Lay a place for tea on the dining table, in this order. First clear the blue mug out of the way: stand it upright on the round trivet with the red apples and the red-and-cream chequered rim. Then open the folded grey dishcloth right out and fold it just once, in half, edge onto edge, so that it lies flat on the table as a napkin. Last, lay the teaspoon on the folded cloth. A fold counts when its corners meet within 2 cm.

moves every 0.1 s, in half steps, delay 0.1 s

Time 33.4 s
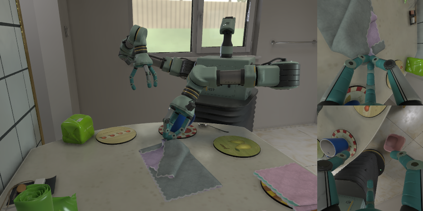C518 R486558506514597480471523593105t500439647i553530646m448530647e456524580 L509587428450579465435439455000t500506648i507496649m492497648e608534436

hold
hold
hold
hold
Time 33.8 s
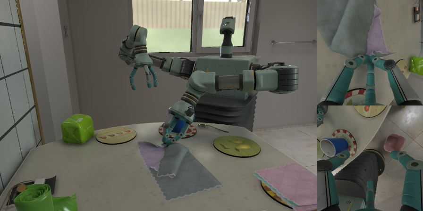C518 R486558506514597480471523593105t500439647i553530646m448530647e456524580 L508591429450579465435439455000t500506648i507496648m492497648e607538436

hold
hold
L503496499
L501496498
hold
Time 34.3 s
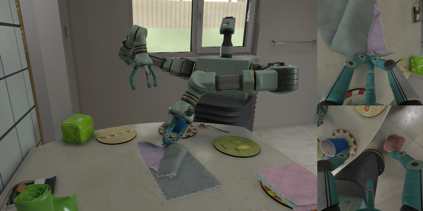C518 R486558506514597480471523593105t500439647i553530646m448530647e456524581 L508591429450579465435439455000t500506648i507496648m492497648e607538436

hold
hold
hold
hold
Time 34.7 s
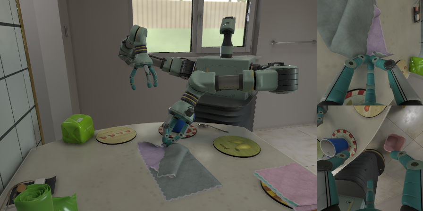C518 R486558506514597480471523593105t500439647i553530646m448530647e456524581 L508591428450579465435439455000t500506648i507496648m492497648e607538436

Lt500494495i490506493m509503493
Lt500507498i502499497m498497497
Lt500516499i512493498m489492499
Lt500517500i514492499m488490500
Lm489492501
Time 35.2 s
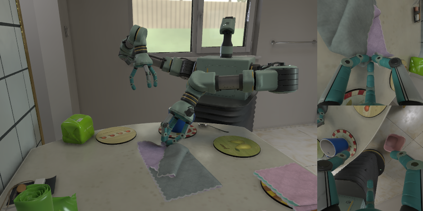C518 R486558506514597480471523593105t500439647i553530646m448530647e456524580 L508591428450579465435439455015t500517646i513493646m486493646e607538436

Lm495497500
Lt500501500i502499500
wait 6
L502496501
L502488501
L500480500
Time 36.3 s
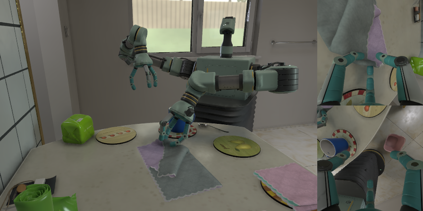C518 R486558506514597480471523593105t500439647i553530646m448530647e456524580 L508591428450579465435439455032t500524647i521488646m479488646e607538436

L500468500
L501458498
L505446487
L510440471499498502500
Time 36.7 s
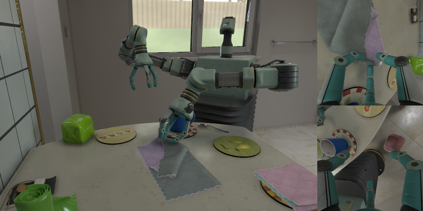C518 R486558506514597480471523593105t500439647i553530646m448530647e456524580 L508587428450579465435439455032t500524647i521488646m479488646e607535436

L515450439499496502500
L520468412498494503500
L522486389498494503500
L522498376498492503500
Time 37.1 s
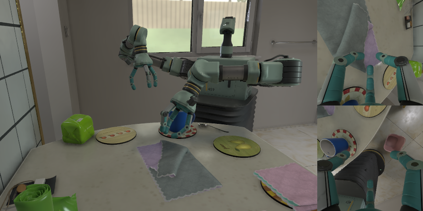C518 R486558506514597480471523593105t500439647i553530646m448530647e456524580 L509580423450579464436438455032t500524647i521488646m479488646e609532436

L524504370498492503500
L525506373497492505500
L521504406
L514500445
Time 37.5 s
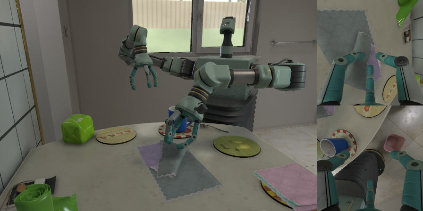C518 R486558506514597480471523593105t500439647i553530646m448530647e456524581 L513580401450577461439437452032t500524647i521488646m479488646e612536434

hold
hold
hold
hold
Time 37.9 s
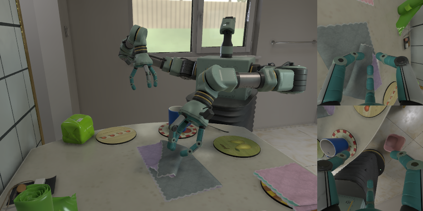C518 R486558506514597480471523593105t500439647i553530646m448530647e456524581 L514580394449576460440436452032t500524647i521488646m479488646e613537434

L480510486501498498500
L461522472502498497500
L449534465503498495500
L452536467503498495500
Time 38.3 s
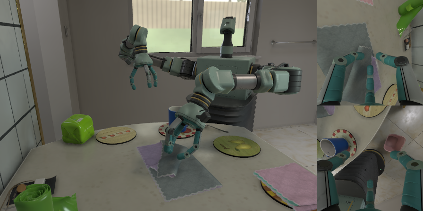C518 R486558506514597480471523593105t500439647i553530646m448530647e456524581 L510583391451577460440437451032t500524647i521488646m479488646e609538435

L469528477
hold
L498504496500500500500
hold
